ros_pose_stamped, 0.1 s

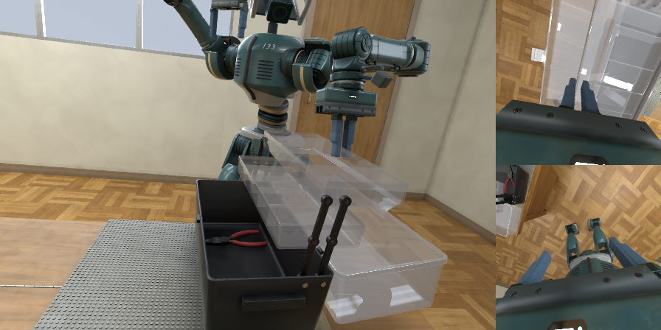R 288 12 505, 0 0 -100, 0 -100 0, 110. L 455 517 267, 13 16 -98, 78 -63 0, 12. Camera 1053 739 401, -76 -58 -29, -63 77 11
right_pose: {position: {x: 0.2884, y: 0.0117, z: 0.5046}, orientation: {x: -1.000, y: 0.000, z: 0.000, w: 0.001}}
right_gripper: {position: 0.1100}
left_pose: {position: {x: 0.4554, y: 0.5167, z: 0.2668}, orientation: {x: -0.897, y: -0.429, z: -0.094, w: 0.046}}
left_gripper: {position: 0.0120}

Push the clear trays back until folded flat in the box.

right_pose: {position: {x: 0.2885, y: 0.0116, z: 0.5046}, orientation: {x: -1.000, y: 0.000, z: -0.001, w: 0.001}}
left_pose: {position: {x: 0.4593, y: 0.5134, z: 0.2678}, orientation: {x: -0.897, y: -0.429, z: -0.094, w: 0.046}}
